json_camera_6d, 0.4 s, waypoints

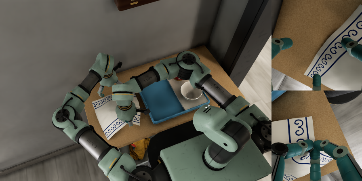R -34 144 1010, 6 57 82, -64 65 -41, 0, tips 0 -15 144, 4 -2 145, -4 -1 145. L -135 -17 1143, -1 42 91, 99 15 -7, 97, tips 0 57 147, 49 -28 146, -49 -28 146. Base. Camera 1006, -5 -54 -84
{"right": {"position": [-0.034, 0.144, 1.010], "rotation": [0.766, 0.500, -0.404, -0.640, 0.653, -0.406], "gripper": 0.000, "thumb": [0.000, -0.015, 0.144], "index": [0.004, -0.002, 0.145], "middle": [-0.004, -0.001, 0.145]}, "left": {"position": [-0.135, -0.017, 1.143], "rotation": [0.167, -0.894, 0.416, 0.986, 0.154, -0.065], "gripper": 0.097, "thumb": [0.000, 0.057, 0.147], "index": [0.049, -0.028, 0.146], "middle": [-0.049, -0.028, 0.146]}, "base": [0.000, 0.000, 0.000]}

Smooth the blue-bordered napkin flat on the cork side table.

{"right": {"position": [-0.034, 0.144, 1.010], "rotation": [0.766, 0.500, -0.404, -0.640, 0.653, -0.405], "gripper": 0.037, "thumb": [0.000, 0.008, 0.129], "index": [-0.032, -0.018, 0.110], "middle": [0.031, -0.018, 0.111]}, "left": {"position": [-0.129, -0.013, 1.153], "rotation": [0.168, -0.895, 0.413, 0.986, 0.154, -0.066], "gripper": 0.097, "thumb": [0.000, 0.057, 0.147], "index": [0.048, -0.028, 0.146], "middle": [-0.048, -0.028, 0.146]}, "base": [0.000, 0.000, 0.000]}
